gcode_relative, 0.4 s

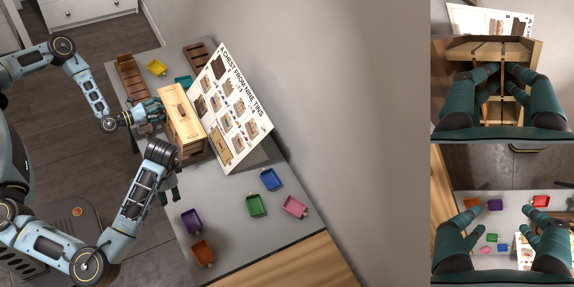R 474 -277 290, 0 0 -100, 0 100 0, 60, tips 19 -38 131, 19 38 131, -19 38 131, -19 -38 131. L 618 104 141, 100 1 -1, 1 0 100, 6, tips 19 11 130, 19 -12 131, -19 -12 131, -19 11 131. Base. Camera 341 -724 1352, 27 43 -86, 91 -41 8

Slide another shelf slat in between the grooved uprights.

T1 G91 G1 X0.0 Y0.0 Z0.0 A0.0 B0.0 C0.0 S60.2
T2 G91 G1 X-22.3 Y-0.3 Z0.7 A0.0 B0.0 C0.0 S16.2
T2 M100 (thumb) 0.0 4.7 0.1
T2 M100 (index) 0.0 -5.2 0.2
T2 M100 (middle) 0.0 -4.7 0.1
T2 M100 (ring) 0.0 6.1 0.1
